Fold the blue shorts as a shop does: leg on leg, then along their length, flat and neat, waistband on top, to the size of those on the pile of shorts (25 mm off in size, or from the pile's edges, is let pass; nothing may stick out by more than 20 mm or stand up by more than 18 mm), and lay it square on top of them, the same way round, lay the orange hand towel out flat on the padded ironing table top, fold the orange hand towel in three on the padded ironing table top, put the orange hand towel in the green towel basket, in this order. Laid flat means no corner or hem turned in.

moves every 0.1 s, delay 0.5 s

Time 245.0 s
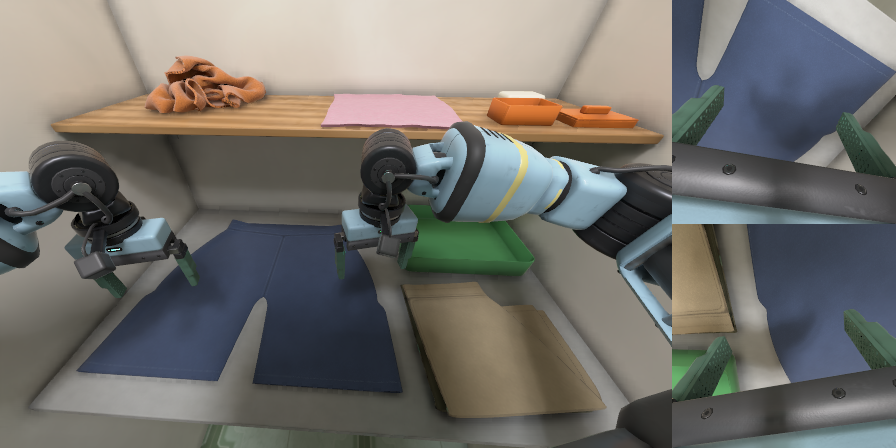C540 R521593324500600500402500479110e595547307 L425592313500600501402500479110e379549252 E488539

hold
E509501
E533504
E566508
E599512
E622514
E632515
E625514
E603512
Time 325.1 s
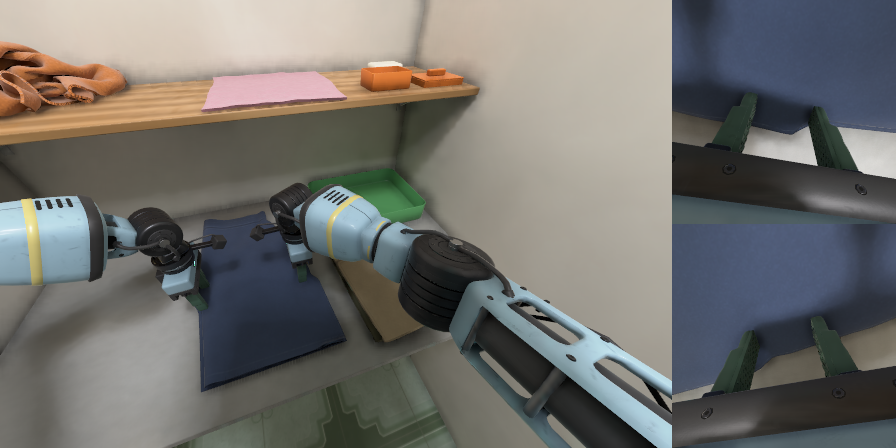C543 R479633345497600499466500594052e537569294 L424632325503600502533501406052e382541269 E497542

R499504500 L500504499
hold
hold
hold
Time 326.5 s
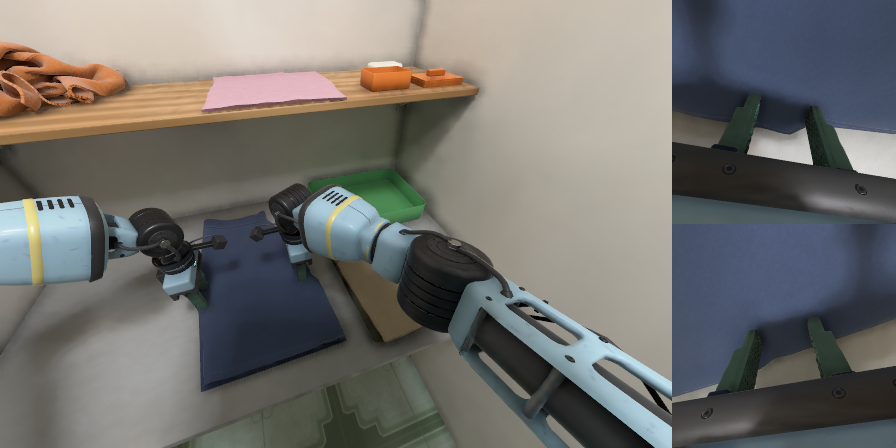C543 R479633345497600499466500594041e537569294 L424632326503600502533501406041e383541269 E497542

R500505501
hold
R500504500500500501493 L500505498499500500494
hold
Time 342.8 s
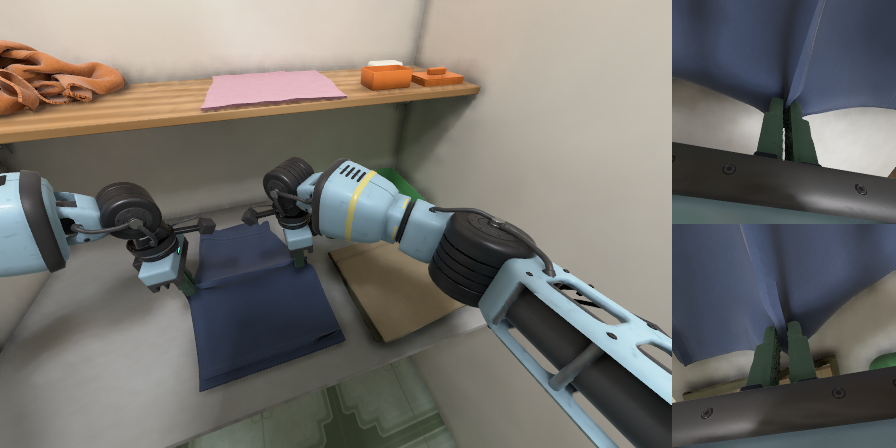C543 R481616338497600499466500594010e548563298 L427615319504600501534500406005e377537262 E497542

R501487499502500501500 L501488498502500500500
R500487499503500501500 L500487499502500500500
R501488499503500501500 L500487499503500500500
R500487499 L501487499503500500500
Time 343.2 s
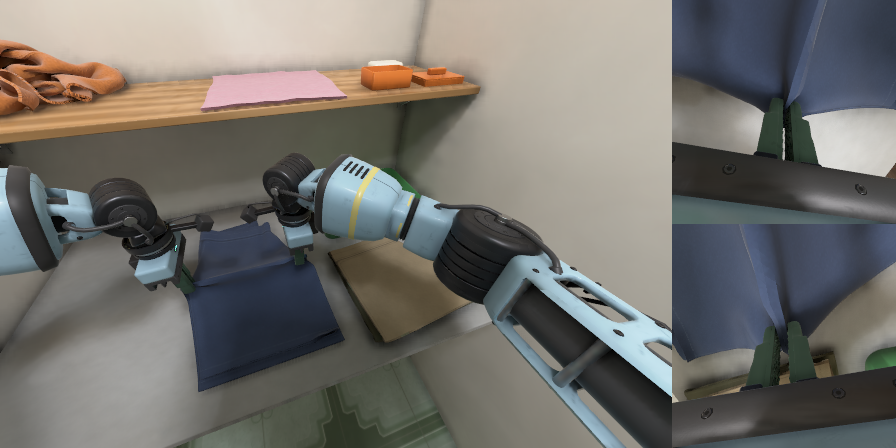C543 R482612338496600502466497594010e551562299 L427611319503600505534503406005e376535260 E497542

R500489499502500500500 L501488499502500500500
R500491499502500500500 L500491499502500501500
R501492499502500501500 L500492500
L500494500501500500500
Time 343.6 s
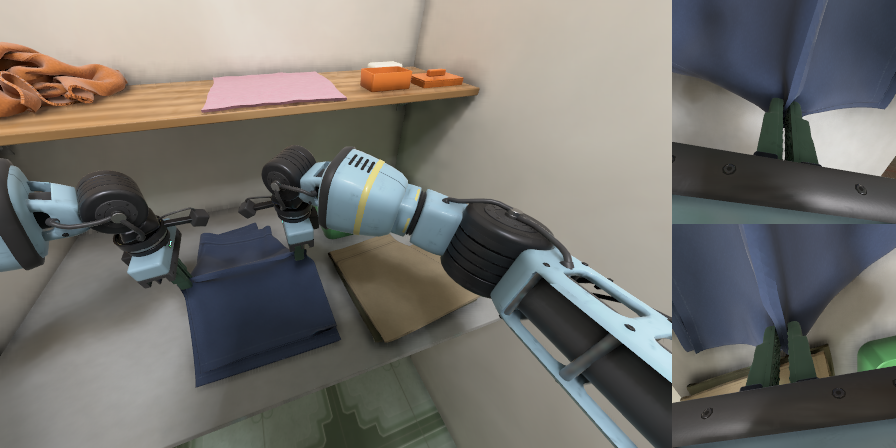C543 R482607338494600506467493594010e553560300 L427607318503600509534507406005e375533258 E497542

hold
hold
hold
R500499500
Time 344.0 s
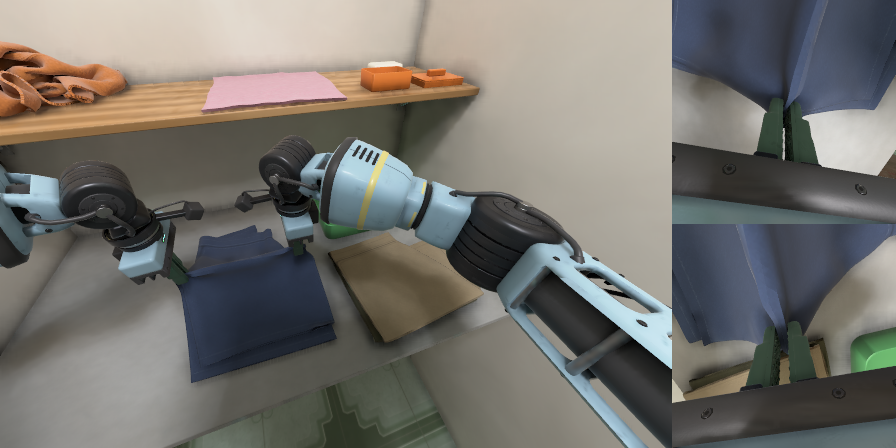C543 R482603338493599509467490594010e555558301 L427602318502599512534510406005e374532257 E497542

hold
R500501500
R499505500
R498507500
R498508499499500499500
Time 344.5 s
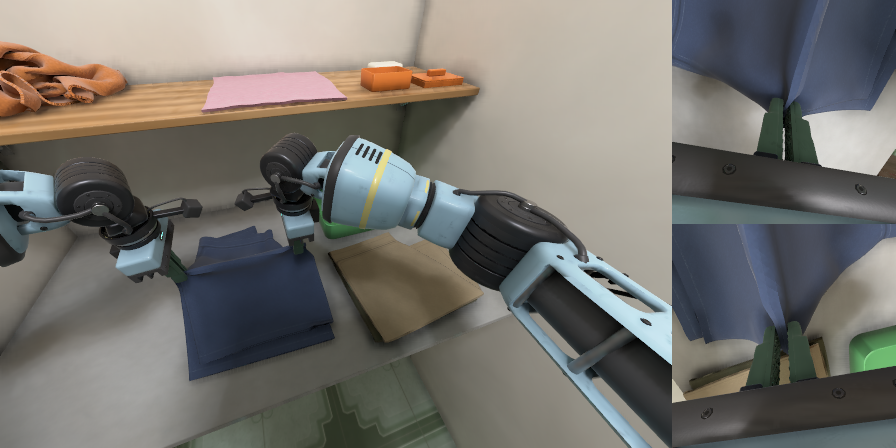C543 R482603338493599509467489594010e555558301 L427602318503599512534510406005e374532256 E497542

R499510499
R499511500
R498512500
R498512500499500500500
